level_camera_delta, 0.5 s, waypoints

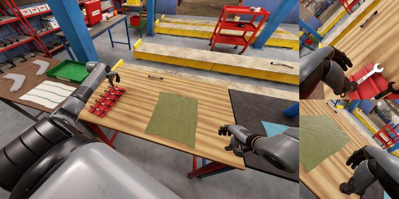R 348 506 184, 0 100 0, 11 0 99, 50, tips 17 13 124, 27 80 125, 6 80 124, -16 80 121. L -268 566 652, 0 100 0, -43 0 -90, 40, tips 17 -19 124, 26 -75 125, 6 -75 125, -13 -41 67. Base. Camera 650, 0 76 65, 100 0 0

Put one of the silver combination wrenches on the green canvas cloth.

R500500500500500500499t499500500i500500500m500500500r500500500 L499555497501495501501t500500500i500499500m500500499r500500499
